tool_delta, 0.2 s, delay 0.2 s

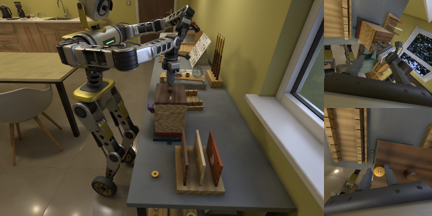R 46 408 879, -1 100 1, 35 1 -94, 35. L 100 244 1024, -25 68 -70, 13 -69 -71, 75. Base. Camera 653, 0 55 84, 100 0 0

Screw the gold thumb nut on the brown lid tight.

R499500500500500511465 B500500500
